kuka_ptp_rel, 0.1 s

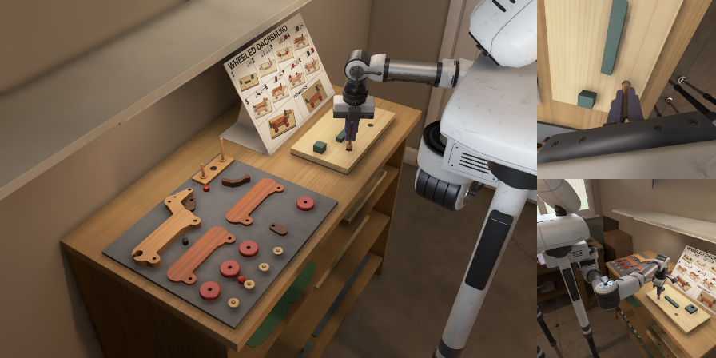R joints 98 97 -87 117 -82 89 -100, 576 -271 75, 0 0 -100, -87 -49 0, 7. Torso joints 620. Base. Camera 88 900 956, 42 -64 -64, -84 -54 -1

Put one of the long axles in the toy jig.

PTP_REL {A1 0.01, A2 -0.17, A3 -0.28, A4 0.06, A5 -0.29, A6 -0.18, A7 0.02}
GRIP(0.3)
